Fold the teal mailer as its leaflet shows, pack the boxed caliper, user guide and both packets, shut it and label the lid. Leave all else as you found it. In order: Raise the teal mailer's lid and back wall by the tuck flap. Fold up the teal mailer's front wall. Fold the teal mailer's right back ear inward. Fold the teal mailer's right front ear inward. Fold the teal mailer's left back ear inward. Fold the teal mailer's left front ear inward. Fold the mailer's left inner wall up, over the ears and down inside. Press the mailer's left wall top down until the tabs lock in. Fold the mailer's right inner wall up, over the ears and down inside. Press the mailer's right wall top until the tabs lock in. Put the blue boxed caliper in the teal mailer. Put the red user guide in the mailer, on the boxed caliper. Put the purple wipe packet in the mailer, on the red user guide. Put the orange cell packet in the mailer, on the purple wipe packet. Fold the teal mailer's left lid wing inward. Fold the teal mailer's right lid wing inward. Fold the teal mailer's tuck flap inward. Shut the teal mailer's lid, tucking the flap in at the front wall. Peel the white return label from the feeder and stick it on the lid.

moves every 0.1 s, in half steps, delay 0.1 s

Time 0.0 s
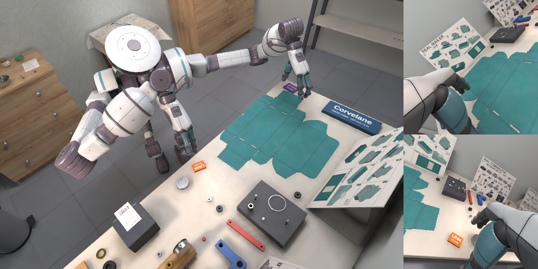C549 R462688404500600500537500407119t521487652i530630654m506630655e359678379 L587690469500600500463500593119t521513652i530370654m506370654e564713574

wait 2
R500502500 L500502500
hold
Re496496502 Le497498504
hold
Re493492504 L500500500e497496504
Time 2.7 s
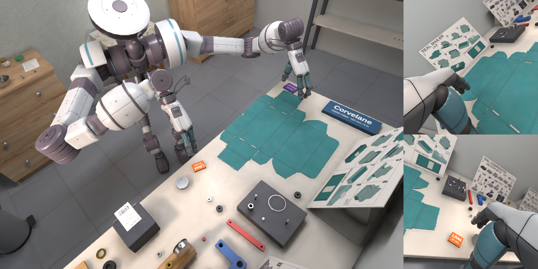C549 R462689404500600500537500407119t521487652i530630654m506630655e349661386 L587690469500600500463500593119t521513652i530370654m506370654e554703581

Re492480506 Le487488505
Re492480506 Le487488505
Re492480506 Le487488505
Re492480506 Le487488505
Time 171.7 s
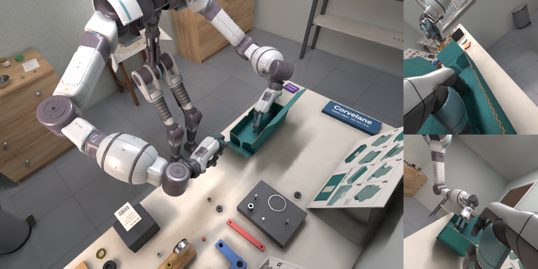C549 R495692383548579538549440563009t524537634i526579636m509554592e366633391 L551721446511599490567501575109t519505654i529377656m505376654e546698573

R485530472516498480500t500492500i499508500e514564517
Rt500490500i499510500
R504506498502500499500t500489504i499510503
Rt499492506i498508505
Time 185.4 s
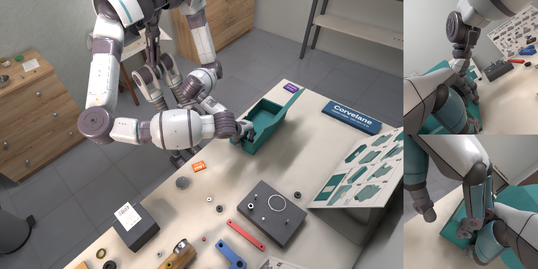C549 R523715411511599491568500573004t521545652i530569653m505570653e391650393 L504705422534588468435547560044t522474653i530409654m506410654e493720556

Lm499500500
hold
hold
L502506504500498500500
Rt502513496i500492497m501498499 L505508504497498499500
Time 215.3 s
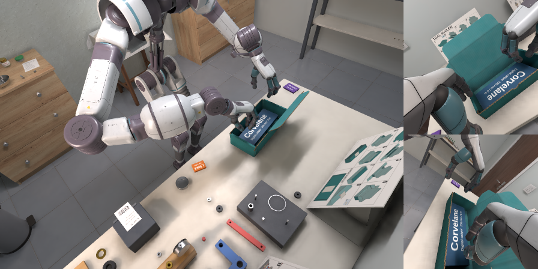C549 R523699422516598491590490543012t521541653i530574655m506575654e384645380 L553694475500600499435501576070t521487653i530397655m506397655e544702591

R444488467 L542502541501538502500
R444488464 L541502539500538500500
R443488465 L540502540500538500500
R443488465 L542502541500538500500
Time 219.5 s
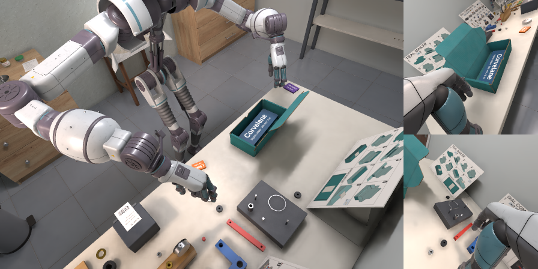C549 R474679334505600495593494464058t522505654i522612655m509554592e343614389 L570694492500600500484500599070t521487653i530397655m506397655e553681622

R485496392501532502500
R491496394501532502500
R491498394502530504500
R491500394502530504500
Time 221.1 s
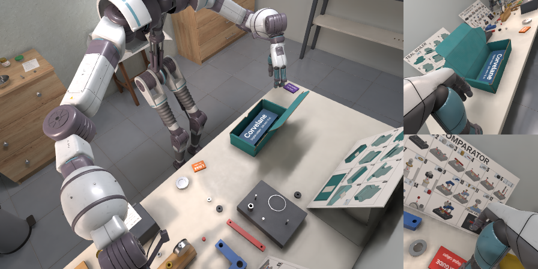C549 R458699263500600501556501417061t521502654i521614655m509554593e379632377 L570694492500600500484500599070t521487653i530397655m506397655e553681622

R499570503
R498560501
R498534501
hold
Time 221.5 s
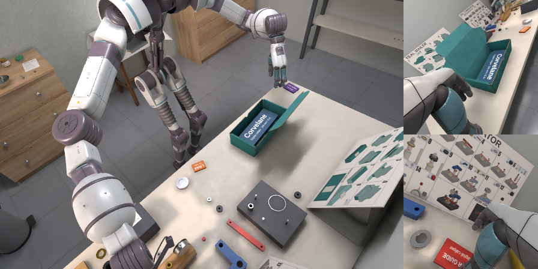C549 R457714263500600501556500417061t521502654i521614655m509554593e382638378 L570694492500600500484500599070t521487653i530397655m506397655e553681622

hold
R500500500
hold
R501504502
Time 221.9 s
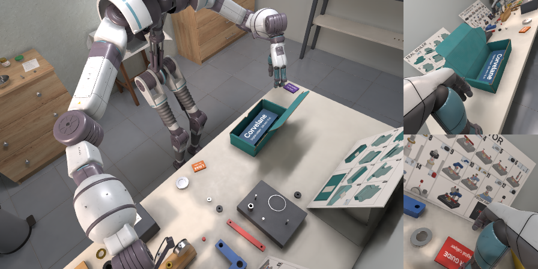C549 R457715263500600500556500417061t521502654i521614655m509554593e382639378 L570694492500600500484500599070t521487653i530397655m506397655e553681622

R499510510500502500500
R498514517500504500500
R498516517
R499516510500502500500
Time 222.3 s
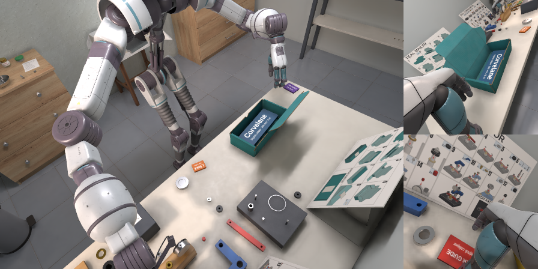C549 R457717265500600500555500416061t521502654i521614655m509554593e380639378 L570695492500600500484500599070t521487653i530397655m506397655e553681622

R498520505
R502518499t500501500i501498500
R503510494t500502500i501496500m500500499
R506502490t500511501i501488501m500500497
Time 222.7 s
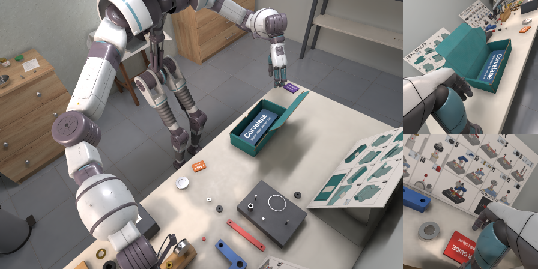C549 R457721266500600500554500416061t521502653i521613654m509554593e380640379 L570695492500600500484500599070t521487653i530397655m506397655e553681622

R508502489t501524500i502477500m500499496
R508502489t501525499i502476499m500500496e522496495
R508504489501500502500t502533494i503469494m500500496e522496495
R505506488t501520496i502483495m500500496
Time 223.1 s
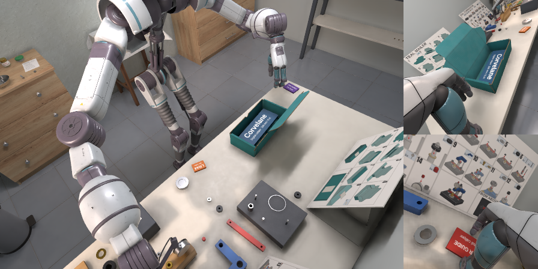C549 R459720264500600500554500416032t522520654i523592655m509554589e384641378 L570694492500600500484500599070t521487653i530397655m506397655e553681622

R503508494t500508498i500495498m500500496
Rt500497500i499505499m500500496
Rt499490501i498512500m500500496
Rt499484501i498517501m500500496
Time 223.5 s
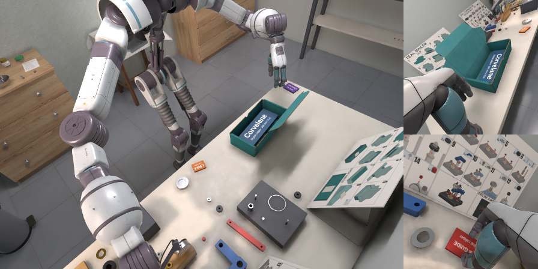C549 R459720263500600501554501416021t522528652i523585652m509554584e386640378 L570695493500600500484500599070t521487653i530397655m506397655e553681623

R500506500t499484501i499514502m500500503
R501500502t500482501i500511502m500500512
R501494502t500492499i500502498
R499494503497502499500t500501499i500498500
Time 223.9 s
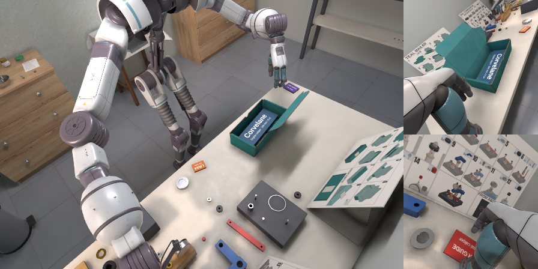C549 R459720263499600501554501416045t521513653i521604654m509554587e386640378 L570695492500600500484500599070t521487653i530397655m506397655e553681622

R496496502499504498500t500510500i500491500m500501500
R497500504500504500500t500501500i500500499m500501500
R499500503500504500500t500501496i500498493
Rt501501492i501500492m500500501
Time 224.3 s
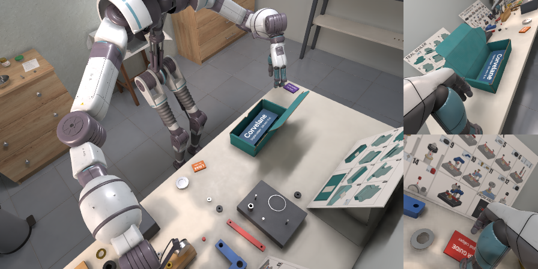C549 R459719263500600500552500415040t521516653i522599653m509555592e384640378 L570694492500600500484500599070t521487653i530397655m506397655e553681622

Ri501498494
Rt500503495i500500499
Rt498500498i500500499
Rt499501498
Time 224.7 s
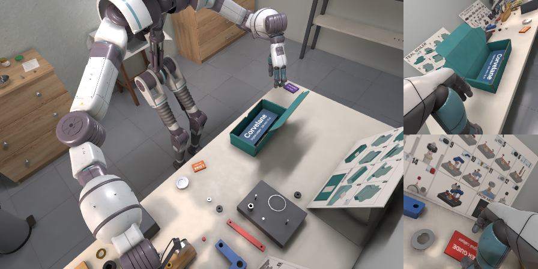C549 R459719263500600500551500414038t522518645i522598645m509555593e384640378 L570694492500600500484500599070t521487653i530397655m506397655e553681622

Rt501500499
hold
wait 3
R498506501
R497514504
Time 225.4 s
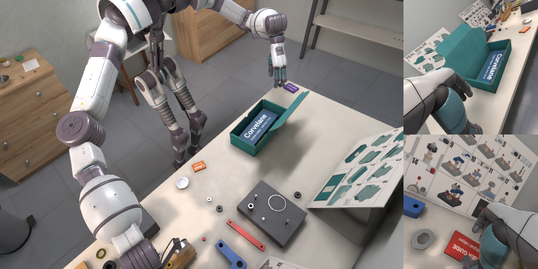C549 R459719263500600500551500414037t523518643i522598645m509555593e384640378 L570694492500600500484500599070t521487653i530397655m506397655e553681622

R496518505
R493516504
R491514505
R493512504
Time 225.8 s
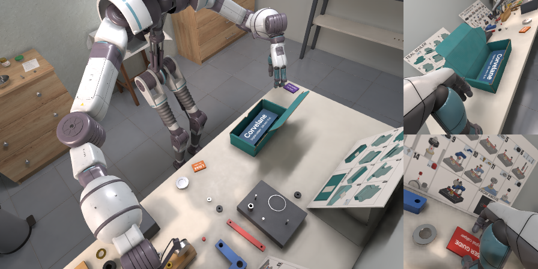C549 R458723264500600500551500414037t523518643i522598645m509555593e383641378 L570694492500600500484500599070t521487653i530397655m506397655e553681622

R495508503500502500500
hold
R500508500500500500500
R500508500t500498500
Rt501502494i501497494
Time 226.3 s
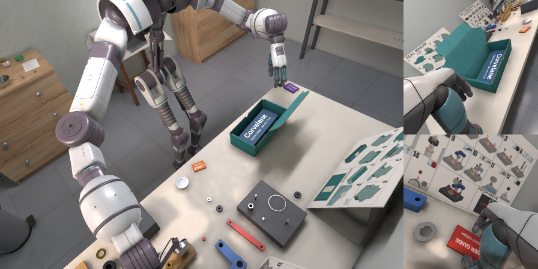C549 R457723265500600500551500414037t523519643i522598644m509555593e382641379 L570695492500600500484500599070t521487653i530397655m506397655e553681623

Rt501506491i502493491
Rt501509492i502491492
Rt501510496i502491497
R501500502t499502502i500497500m500500499
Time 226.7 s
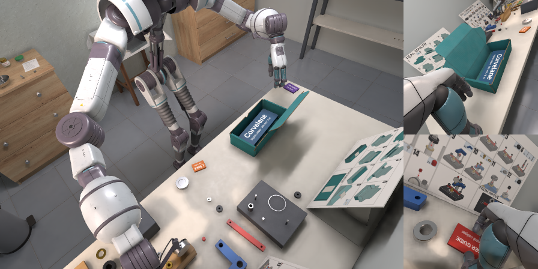C549 R457724265500600500551500414029t524524635i524594636m509555593e382641379 L570694492500600500484500599070t521487653i530397655m506397655e553681622

R501502502i500495500m500500496
Rt499503501
Rt501505499i501494498m500500496
Rt501506498m500500496
